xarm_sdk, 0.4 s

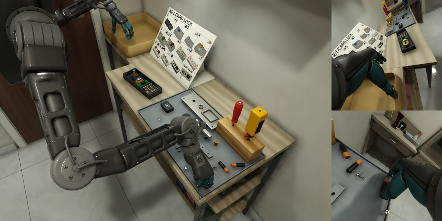R 352 -592 22, 0 -1 -100, -1 -100 1, 30, tips 15 14 125, 15 76 126, 6 43 74, -10 40 66. L 473 335 153, 0 -1 -100, -42 91 -1, 96, tips 15 12 123, 21 -106 124, 4 -106 125, -13 -107 122. Base. Camera 33 -870 783, 37 60 -71, 85 -53 -1
right.set_servo_cartesian([352.2, -591.9, 21.7, 179.7, 0.1, -0.3])
right.set_gripper_position(270)
right.move_thumb(15.2, 14.3, 124.6)
right.move_index(15.0, 76.1, 125.6)
right.move_middle(6.1, 43.4, 74.1)
right.move_ring(-10.0, 40.2, 65.6)
left.set_servo_cartesian([473.5, 335.5, 153.0, -179.5, -0.1, -155.0])
left.set_gripper_position(850)
left.move_thumb(15.1, 12.0, 123.1)
left.move_index(21.1, -105.7, 124.2)
left.move_middle(4.0, -106.2, 125.3)
left.move_ring(-12.5, -106.9, 121.5)
base.move(0.0, 0.0, 0.0)

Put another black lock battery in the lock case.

right.set_servo_cartesian([352.1, -591.8, 26.5, 179.7, 0.1, -0.3])
right.set_gripper_position(128)
right.move_thumb(16.3, 33.9, 121.4)
right.move_index(16.6, 57.6, 122.0)
right.move_middle(6.1, 43.5, 68.8)
right.move_ring(-10.0, 40.3, 60.3)
left.set_servo_cartesian([473.5, 335.3, 152.9, -179.5, -0.1, -155.0])
base.move(-0.1, 0.0, 0.0)
